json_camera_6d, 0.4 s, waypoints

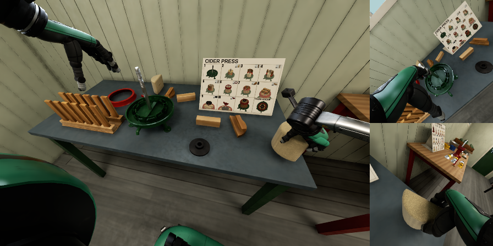R 416 68 477, 7 55 83, 100 -4 -6, 47, tips 17 10 125, 22 72 126, 4 71 126, -12 70 121, -27 69 109. L -241 -133 359, 7 71 70, -39 67 -64, 96, tips 15 12 123, 21 -106 124, 4 -106 125, -13 -107 122, -28 -104 102. Base. Camera 516, -7 -71 -70
{"right": {"position": [0.416, 0.068, 0.477], "rotation": [0.002, -0.833, 0.553, 0.998, -0.036, -0.057], "gripper": 0.047, "thumb": [0.017, 0.010, 0.125], "index": [0.022, 0.072, 0.126], "middle": [0.004, 0.071, 0.126], "ring": [-0.012, 0.070, 0.121], "little": [-0.027, 0.069, 0.109]}, "left": {"position": [-0.241, -0.133, 0.359], "rotation": [0.919, 0.230, -0.321, -0.389, 0.667, -0.636], "gripper": 0.096, "thumb": [0.015, 0.012, 0.123], "index": [0.021, -0.106, 0.124], "middle": [0.004, -0.106, 0.125], "ring": [-0.013, -0.107, 0.122], "little": [-0.028, -0.104, 0.102]}, "base": [0.000, 0.000, 0.000]}

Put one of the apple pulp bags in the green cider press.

{"right": {"position": [0.416, 0.064, 0.474], "rotation": [0.001, -0.840, 0.543, 0.998, -0.035, -0.056], "gripper": 0.032, "thumb": [0.018, 0.056, 0.111], "index": [0.021, 0.048, 0.118], "middle": [0.004, 0.058, 0.121], "ring": [-0.012, 0.066, 0.121], "little": [-0.027, 0.067, 0.109]}, "left": {"position": [-0.242, -0.133, 0.359], "rotation": [0.919, 0.230, -0.321, -0.389, 0.667, -0.635], "gripper": 0.096, "thumb": [0.015, 0.012, 0.123], "index": [0.021, -0.106, 0.124], "middle": [0.004, -0.106, 0.125], "ring": [-0.013, -0.107, 0.122], "little": [-0.028, -0.104, 0.102]}, "base": [0.000, 0.000, 0.000]}
